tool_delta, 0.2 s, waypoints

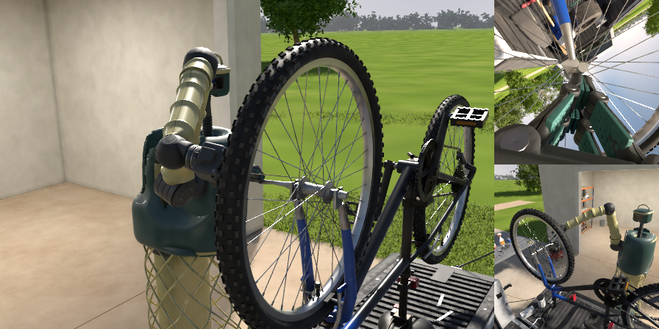R 10 322 1152, 87 12 -48, 40 -75 53, 0. Camera 1037, -1 25 97, 100 2 0

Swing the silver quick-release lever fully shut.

R506500500500497500500
